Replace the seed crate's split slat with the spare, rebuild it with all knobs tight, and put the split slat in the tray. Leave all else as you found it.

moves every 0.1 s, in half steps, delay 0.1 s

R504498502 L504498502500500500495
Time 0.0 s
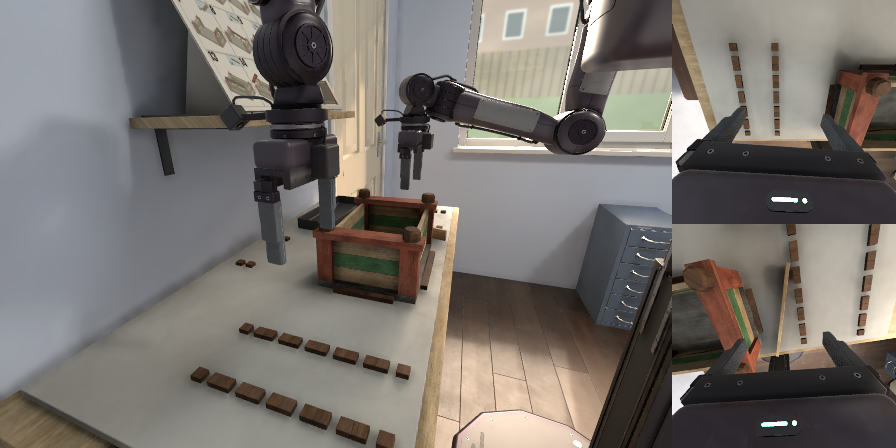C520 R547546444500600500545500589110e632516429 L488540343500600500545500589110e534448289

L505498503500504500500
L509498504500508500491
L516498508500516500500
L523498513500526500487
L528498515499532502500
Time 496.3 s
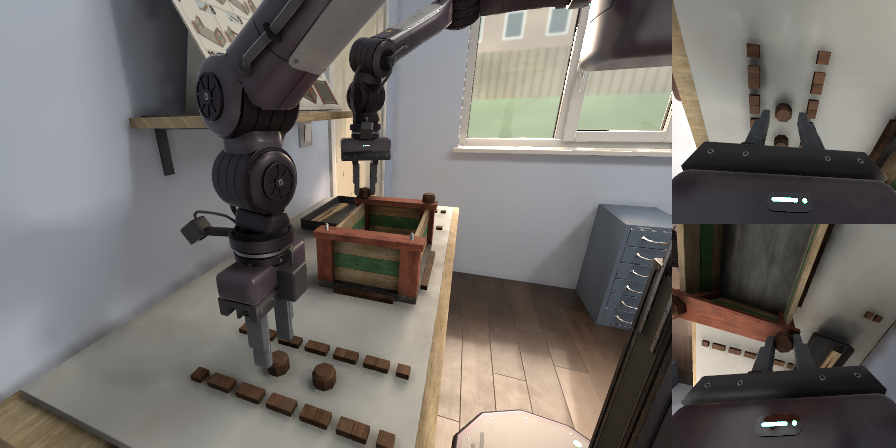C520 R516549433499600501400499498026e575443463 L478571329500600500537500593040e530456298

R508504493
R507506494499500497500
R506504496
R505504498
hold
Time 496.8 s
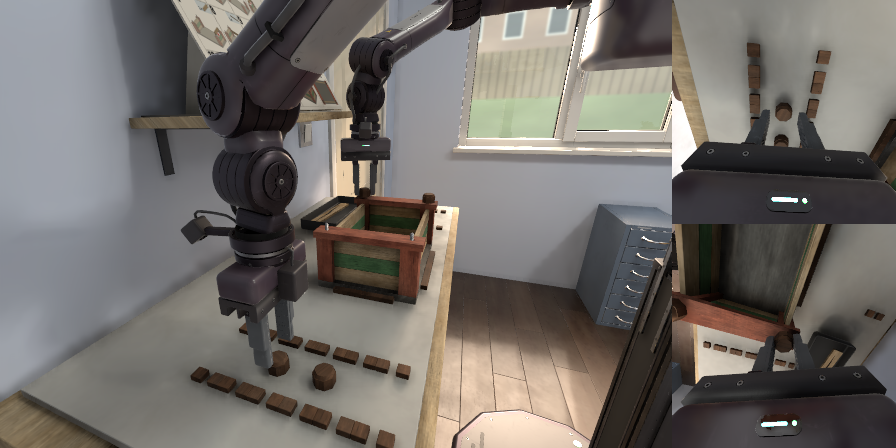C520 R516549433500600501400500499026e575444463 L478571329500600500537500593040e530456298

R504506500
R504506500498496499500
R503504497498494499500
hold
hold
R503504497500504500500
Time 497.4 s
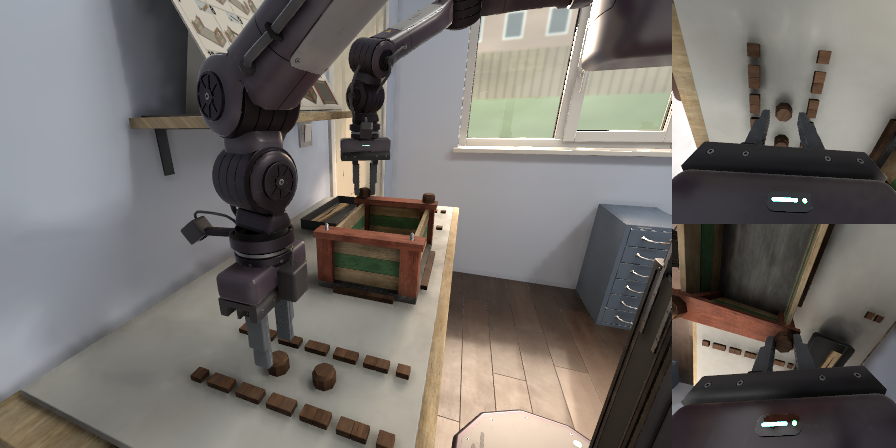C520 R516549433500600500400500497026e575444463 L478571329500600500537500593040e530456298

R503504497500520500500
R505502498498534499500
R505502498498538499500
R505502498500538500500
R503502497498538499500
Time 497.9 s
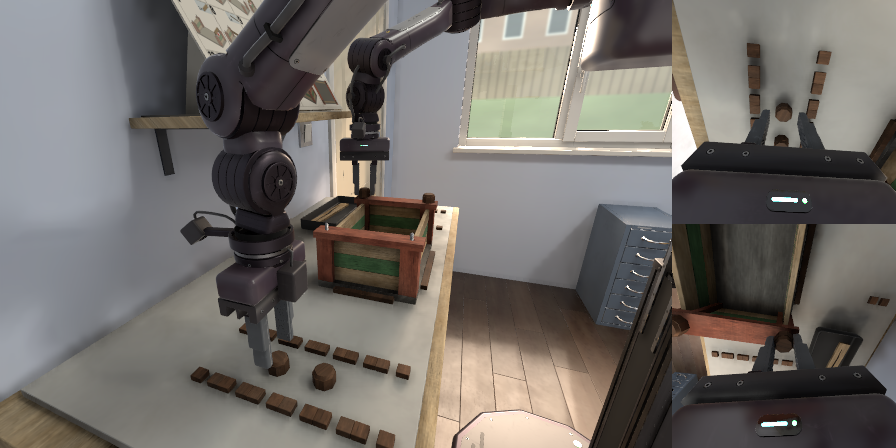C520 R516549433500600501402500518026e575445463 L478571329500600500537500593040e530456298

R503502497498540499500
R503502499500540500500
R503502499500538500500
R503502499498540499500
R503502499498540499500
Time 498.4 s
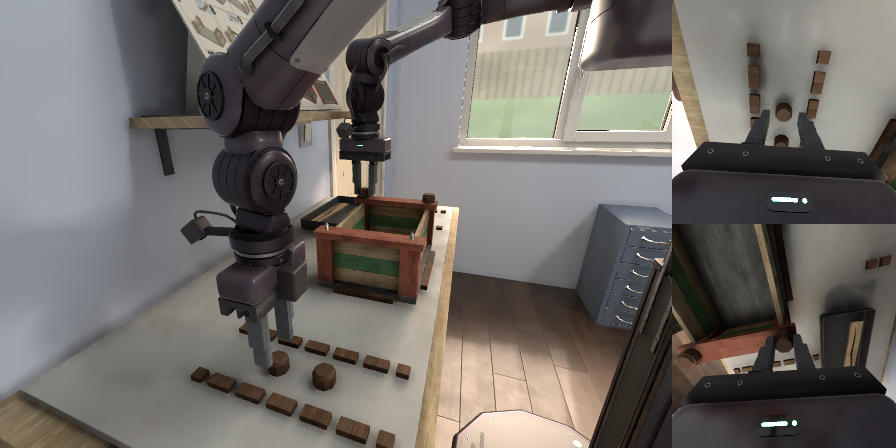C520 R516549433500600501414500552026e576449464 L478571329500600500537500593040e530456298

R503502499500538500500
R503502499500540500500
R503502499500540500500
R503500499499538502500
R503502499499538502500
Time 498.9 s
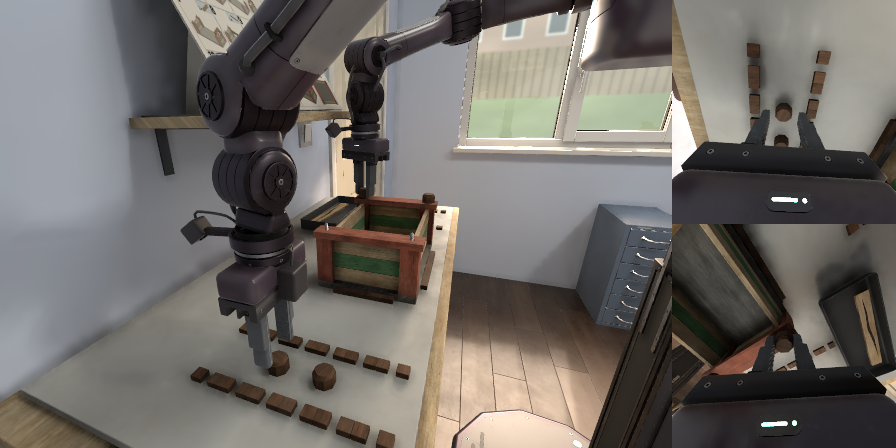C520 R516549433500600500439500579026e577452465 L478571329500600500537500593040e530456298

R503502499500540500500
R503502499500540500500
R503500499499538502500
R504502500499538502500
R504502500500538500500
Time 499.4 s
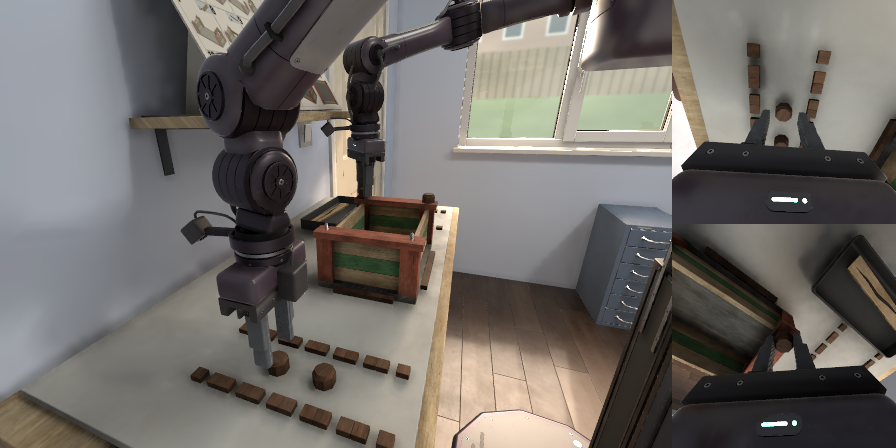C520 R516549433500600500472500596026e578455466 L478571329500600500537500593040e530456298

R504502500500540500500
R504500500499540502500
R504500500500538500500
R504502500500538500500
R504502500499538502500
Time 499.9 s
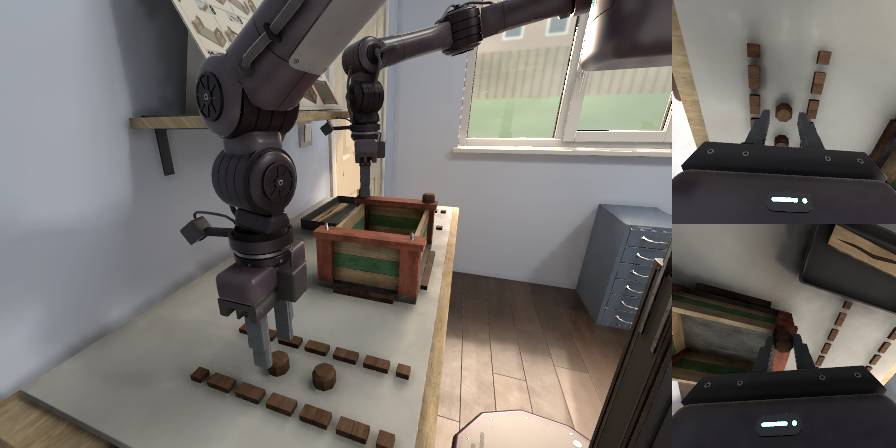C520 R516549432501600500508500600026e578458466 L478571329500600500537500593040e530456298

R504502500500538500500
R504502500500540500500
R504500500499538502500
R504502500500538500500
R504502500500538500500
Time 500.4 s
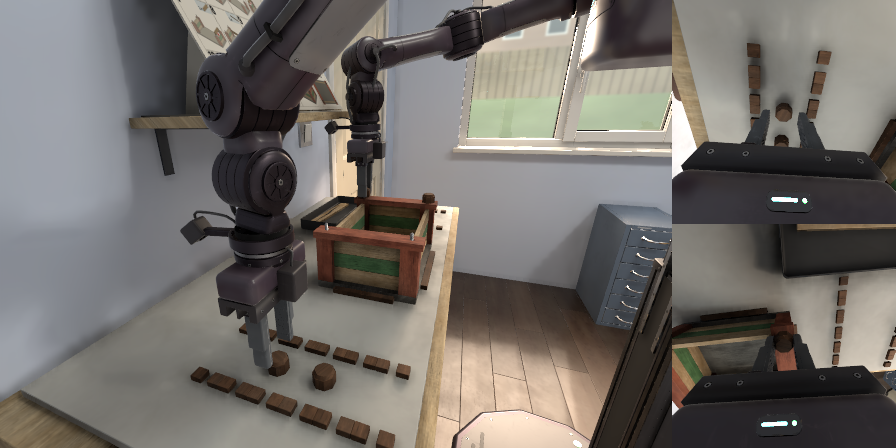C520 R516549432500600500543500590026e579460466 L478571329500600500537500593040e530456298

R504502500499538502500
R504500500500534500500
R504500500500520500500
hold
hold
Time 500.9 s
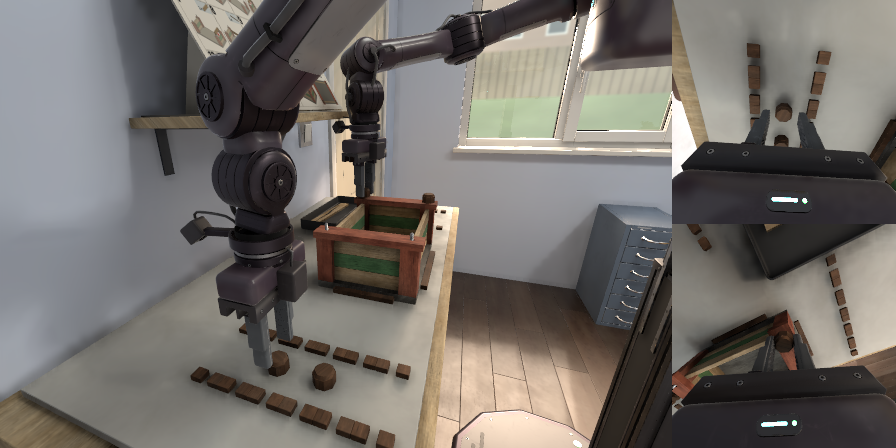C520 R516549432500600500568500573026e579462466 L478571329500600500537500593040e530456298

R504500500500500500515
R504500500500500500512
hold
R504500500
hold
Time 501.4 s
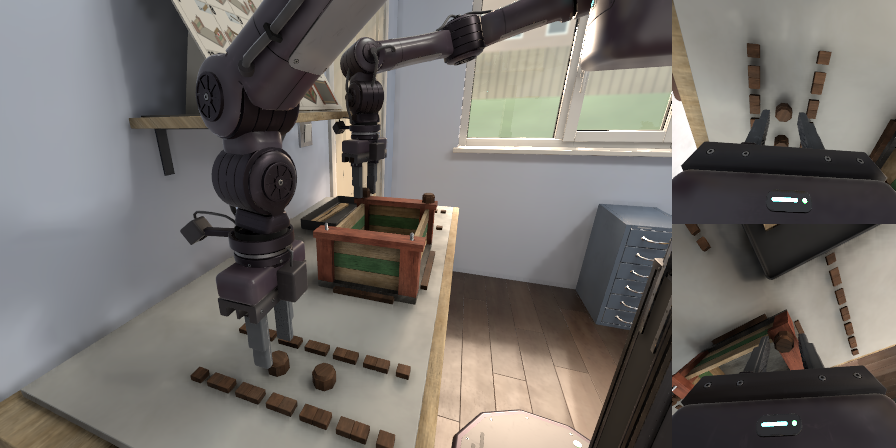C520 R516549432500600500569500573040e579462465 L478571329500600500537500593040e530456298

R504498502
R503500503499494502500
R503500503499474502500
R504498502500450500500
R502498501500424500500
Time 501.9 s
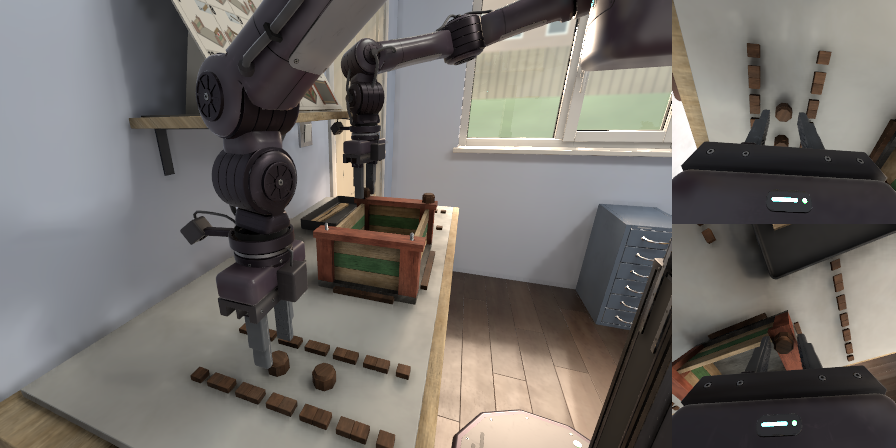C520 R516550432500600500558500582038e580462466 L478571329500600500537500593040e530456298

R503498499500406500500
R504496500500398500500e490474493
R504498500500398500500e491472491
R505498503500398500500e491476491
R504498500500398500500e492478490
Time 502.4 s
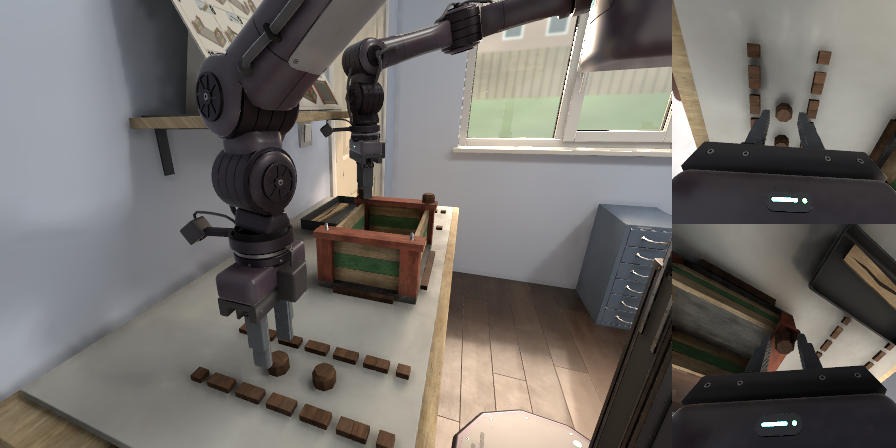C520 R516549432500600500471500596038e578457465 L478571329500600500537500593040e530456297

R504498500500398500500e492478488
R504498502500398500500e492478488
R504498502500396500500e491476485
R504498500500404500500
R503496499500424500500
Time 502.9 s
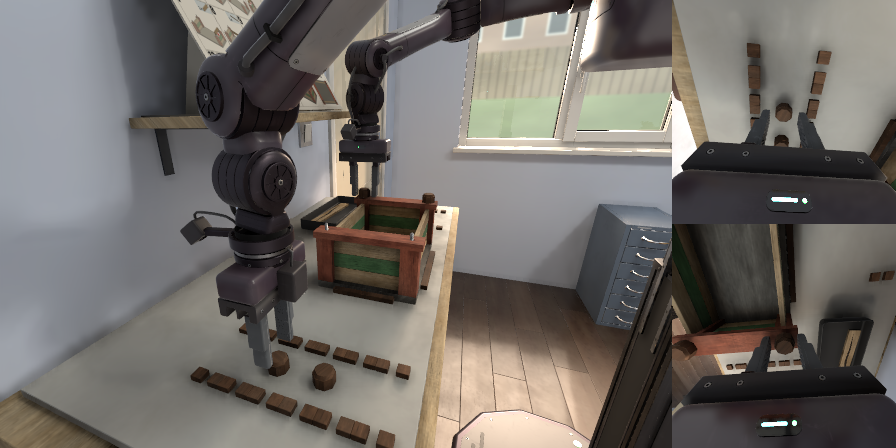C520 R516549432500600500404500529038e576450464 L478571329500600500537500593040e530456297

R504498502500448500500
R504498502499474502500
hold
R504498502500500500500
R504498502500500500462
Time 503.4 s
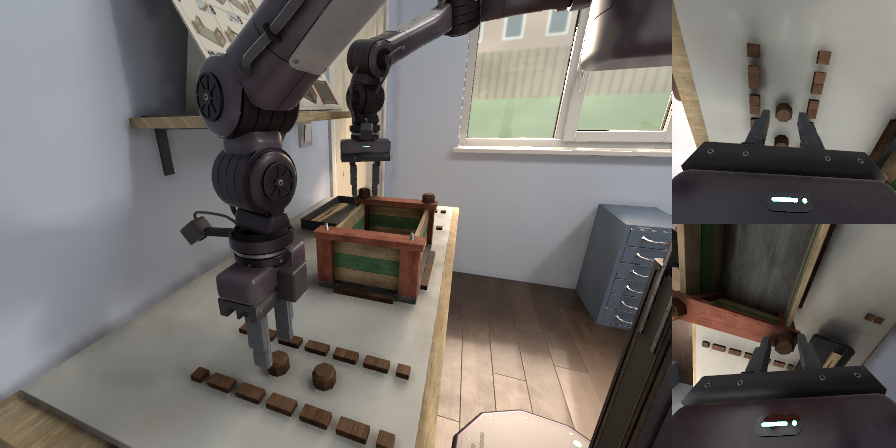C520 R516549432500600500400500497038e576447464 L478571329500600500537500593040e530456298

hold
hold
hold
hold
hold
hold
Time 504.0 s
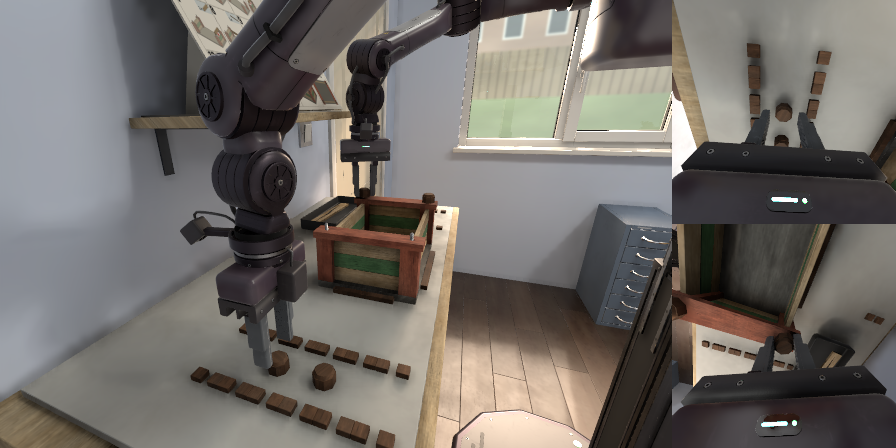C520 R516549432500600500400500497026e576447464 L478571329500600500537500593040e530456298

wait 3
R504500500
R504502500
hold
hold
R504502500498508499500
R504502500498526499500
R504502500500548500500
R504500500500572500500
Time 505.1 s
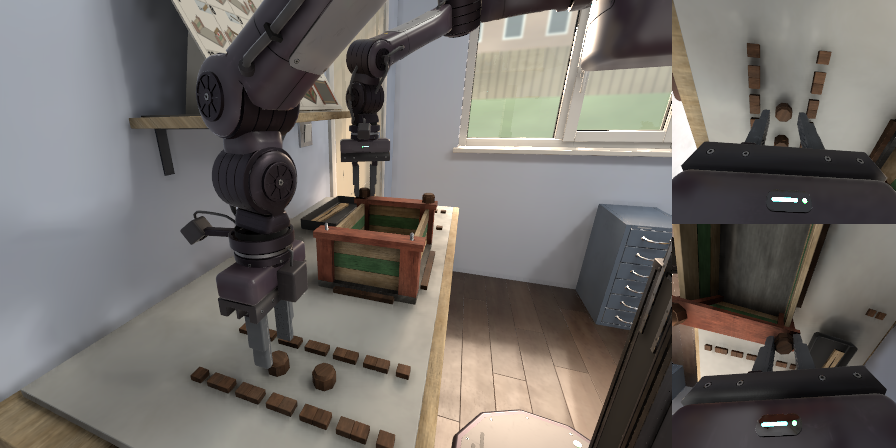C520 R516549432500600500400500505026e576448464 L478571329500600500537500593040e530456298

R504500500500588500500
R504502500500594500500
R504500500500594500500
R506500501500594500500
R506500501500594500500
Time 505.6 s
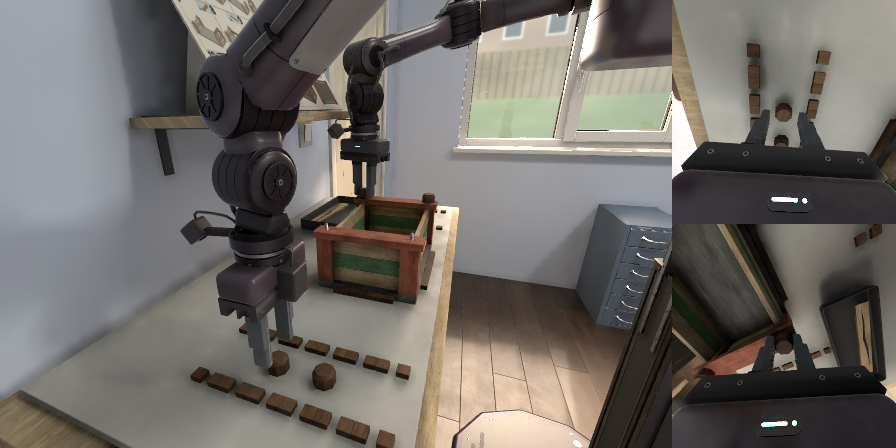C520 R516549432500600500434500575026e577454465 L478571329500600500537500593040e530456298

R504502500499594502500
R504502500499594502500
R505500498500592500500
R505500498500592500500
R505500498499588502500
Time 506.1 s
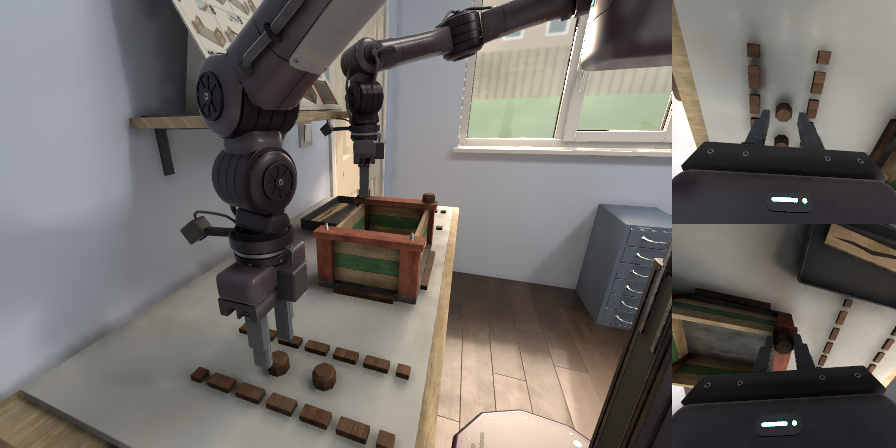C520 R516549433500600500518500598026e579461465 L478571329500600500537500593040e530456298

R505500498499572502500
R505500498500550500500
R505500498500524500500
hold
R505500498500500500500
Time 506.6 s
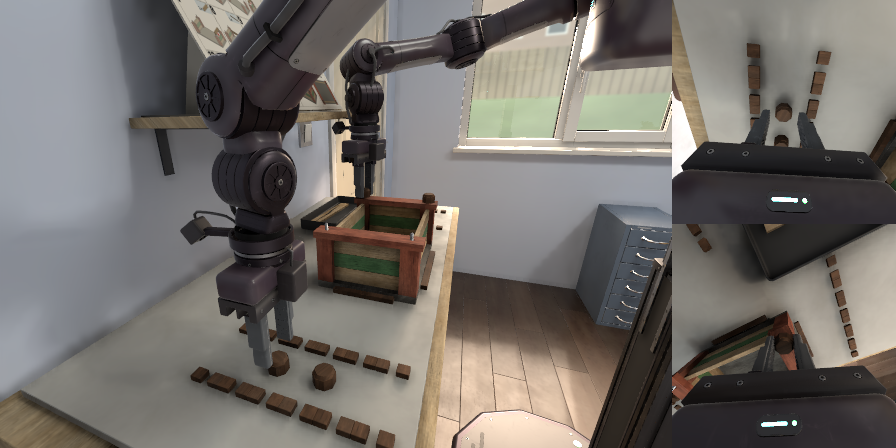C520 R516549433500600500568500573026e580464465 L478571329500600500537500593040e530456298

hold
R505500498500500500514
R505500498500498500512
hold
hold
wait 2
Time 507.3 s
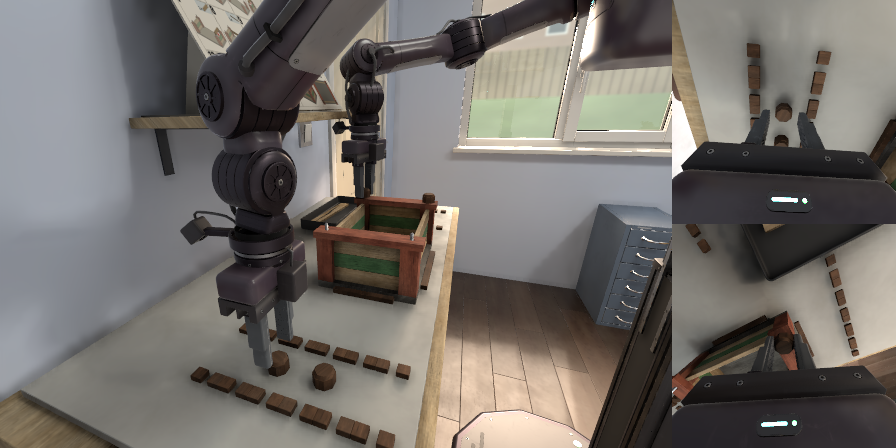C520 R516550432500600500569500573034e580465465 L478571329500600500537500593040e530456298

hold
R504498500
R504496500500494500500
R504496500500474500500
R504498500499450502500e491476496
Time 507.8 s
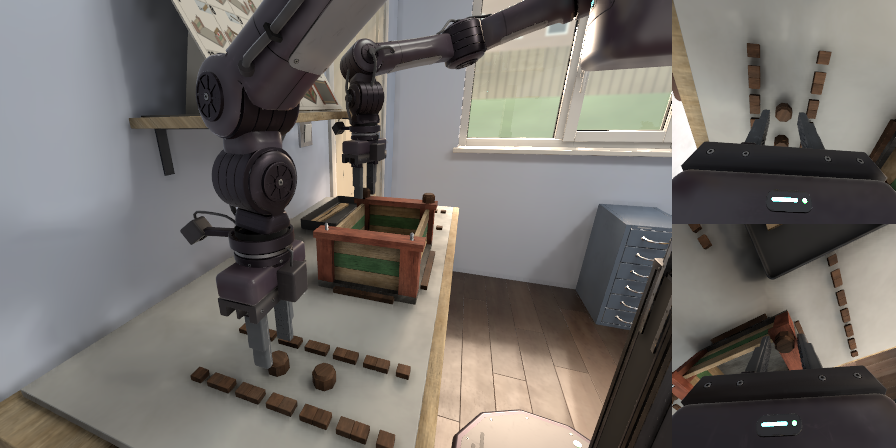C520 R516549432500600500565500576038e580464465 L478571329500600500537500593040e530456298

R504498500500424500500e488468497
R505498503500406500500e488472492
R504498500498398499500
R504498502500398500500
R504498502500398500500
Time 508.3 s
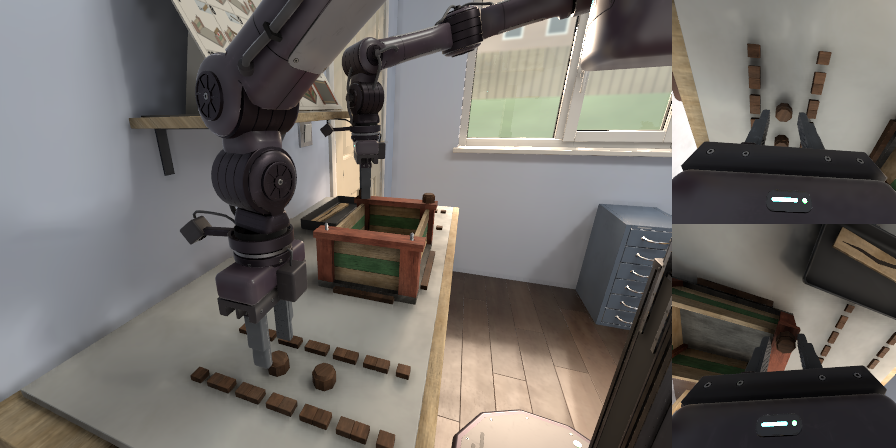C520 R516550432500600500490500599038e578458466 L478571329500600500537500593040e530456298

R504496502500398500500
R504498502500398500500e491474487
R504498502499398502500e490472489
R504498502500396500500
R505498503500404500500
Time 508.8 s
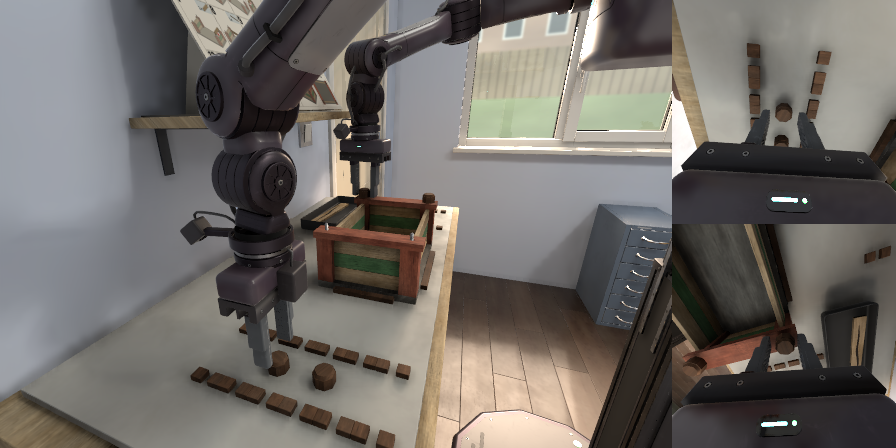C520 R516549432500600500412500547038e577451465 L478571329500600500537500593040e530456298

R504498500500424500500
R506498501500448500500
R504498502499474502500
hold
R505500503500500500500
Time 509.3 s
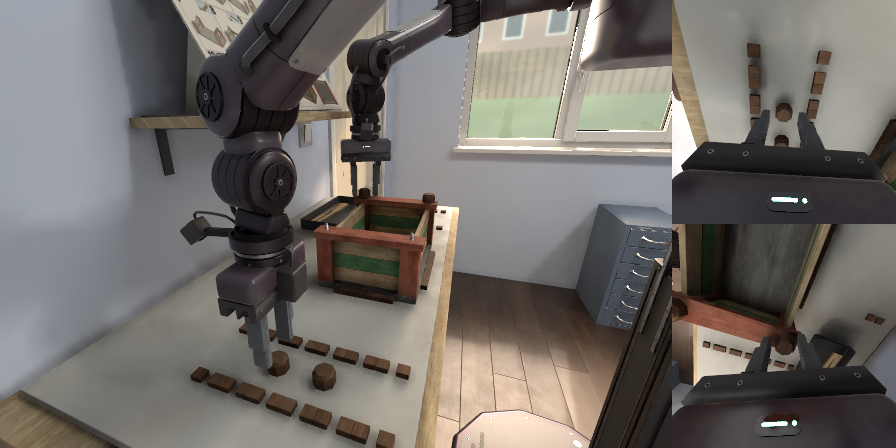C520 R516549432500600500400500497038e576447464 L478571329500600500537500593040e530456298

R506500501500502500462
R504498500
R504498500500500500500
R504498502
hold
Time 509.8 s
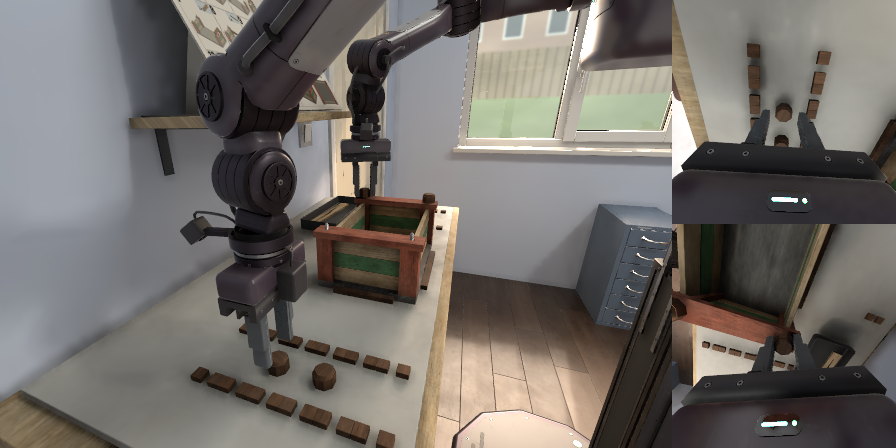C520 R516549432500600500400500497026e576447464 L478571329500600500537500593040e530456298

R506498501
hold
hold
R506498501500522500500
R506498501500548500500
R506498501500574500500
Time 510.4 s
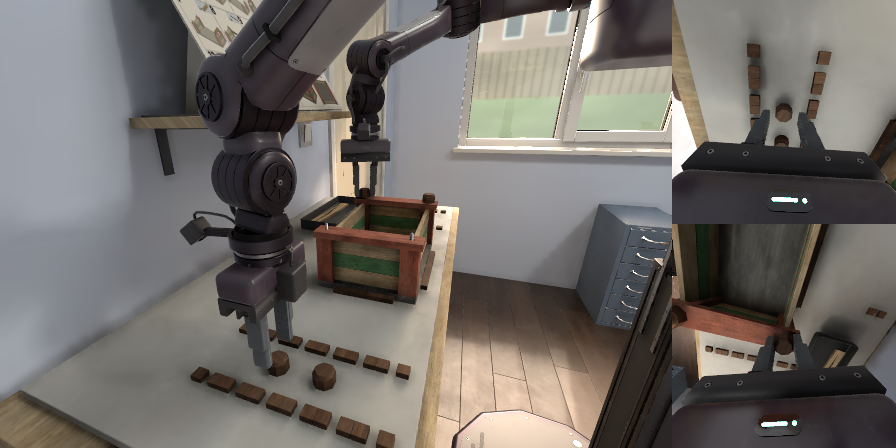C520 R516549432500600500400500509026e576448464 L478571329500600500537500593040e530456298

R506498501500592500500e501522494
R506498501500602500500e501522494
R506498501500604500500e503526495
R507498499498604499500e503526495
R509498500498604499500
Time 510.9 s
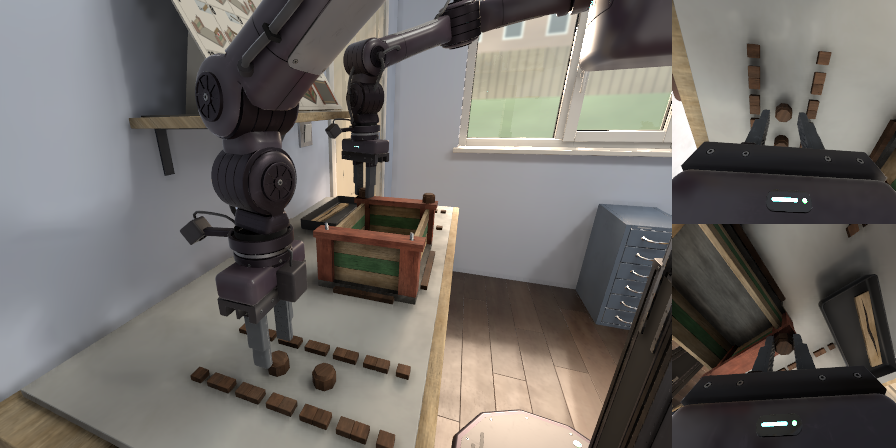C520 R516549432500600500444500583026e577453465 L478571329500600500537500593040e530456297

R509498500498604499500
R508498497498604499500
R508498497498604499500
R508498497498600499500
R508498497498582499500
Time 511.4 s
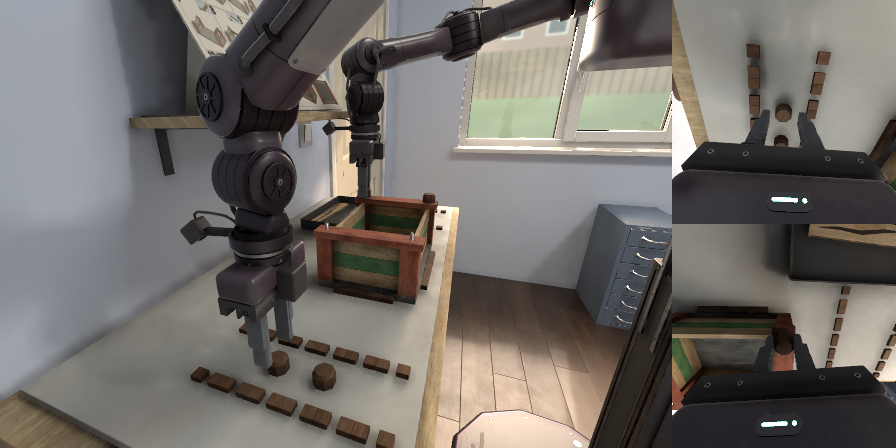C520 R516549433500600500537500593026e579460466 L478571329500600500537500593040e530456297

R507498494498560499500
R507498494498532499500
hold
R507498494
hold
R504498500500500500500 L504492500
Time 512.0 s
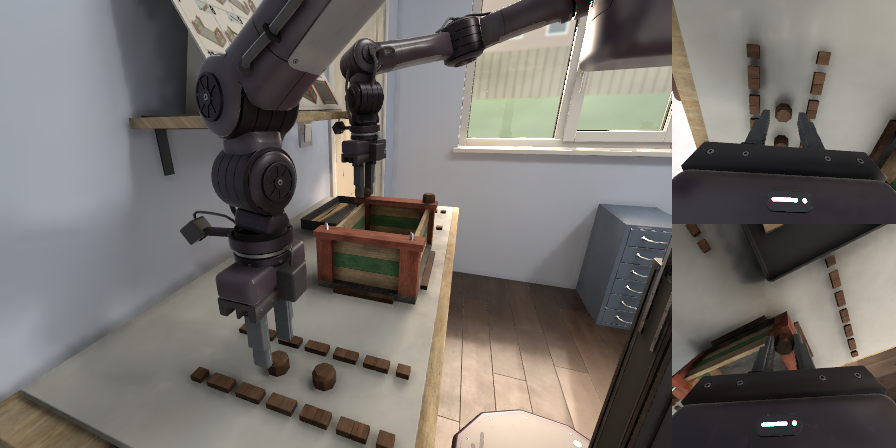C520 R516550433500600500568500573026e580463466 L478571329500600500537500593040e530456297

hold
hold
hold
R504498502 L504492502
hold
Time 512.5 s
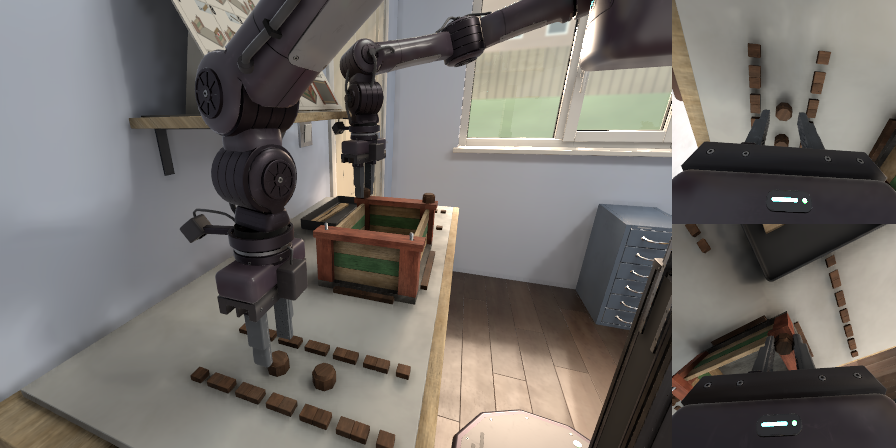C520 R516550433500600500568500573026e580463465 L478570329500600500537500593040e530455297

hold
hold
R504498502500500500514
R504498502500500500512
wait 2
R504498500
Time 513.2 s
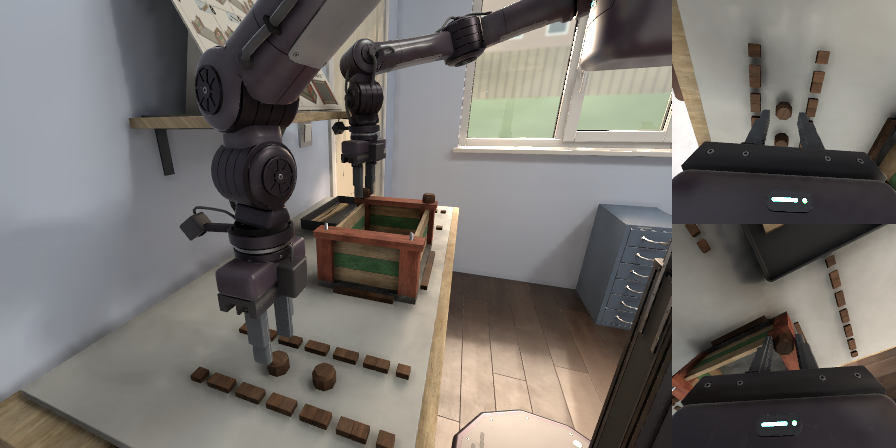C520 R516550433500600500568500573038e580463465 L478570329500600500537500593040e530455297

R505498498
R509498495
R509498495499488502500
R505498498499466502500
R504498502500440500500
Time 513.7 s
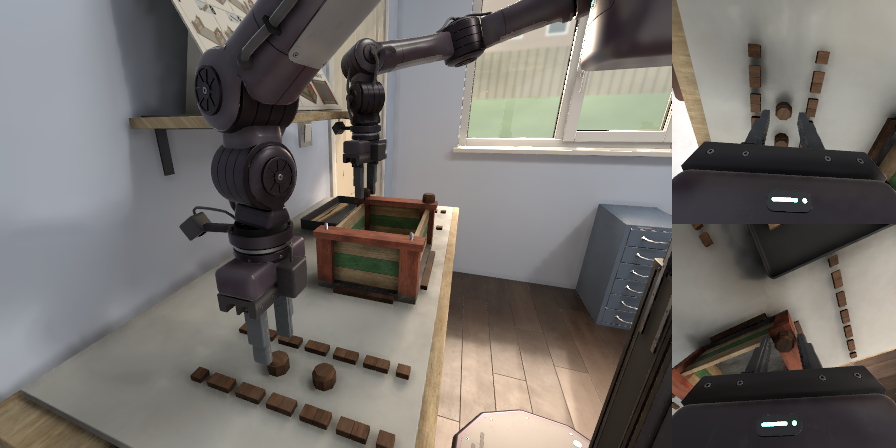C520 R516550432500600500563500578038e580463466 L478570329500600500537500593040e530455297

R502498501500414500500e487470490
R503500499500400500500e484462491
R504498500500398500500e487470490
R506498501500398500500e490478489
R505496503500398500500e490478489
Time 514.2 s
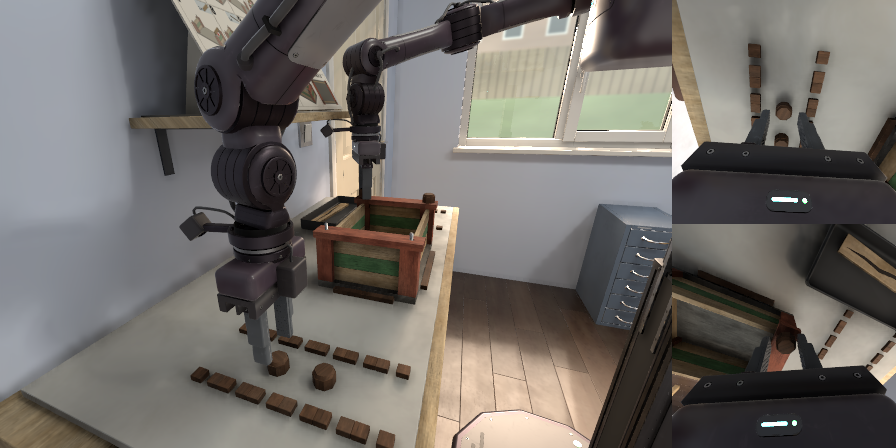C520 R516550432500600500482500598038e578456466 L478570329500600500537500593040e530455297

R504498502500398500500e491478487
R504498502500398500500e490478484
R504498502500398500500e491476485
R504498500500398500500
R504498500500410500500
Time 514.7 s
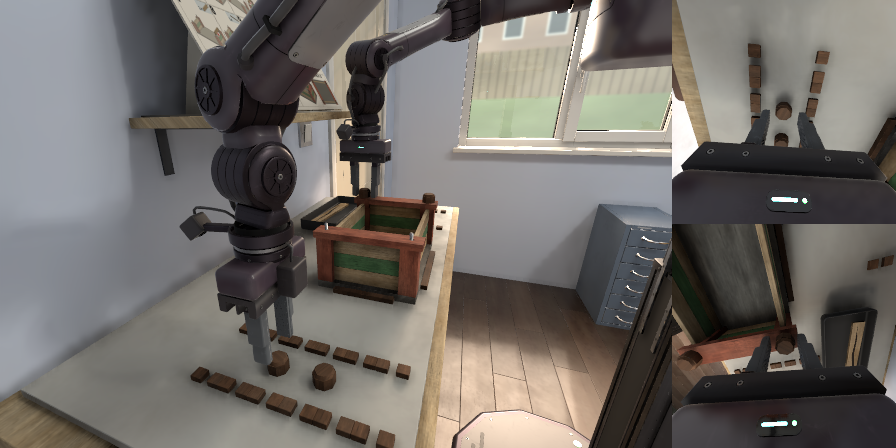C520 R516550432500600500408500540038e576450464 L478570329500600500537500593040e530455297

R504498502500432500500
R505498503500460500500
R504498502499484502500
hold
hold
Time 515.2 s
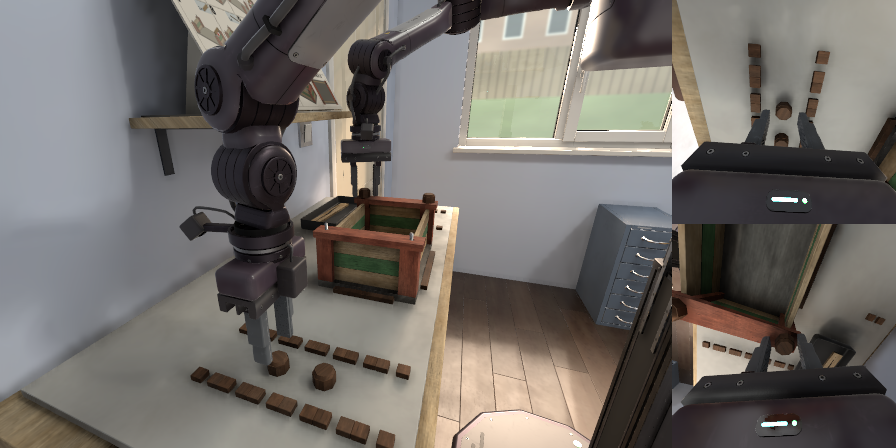C520 R516550432500600500400500497038e575446463 L478570329500600500537500593040e530455297

R504498500500502500462
hold
R504498502500500500500
hold
hold
hold
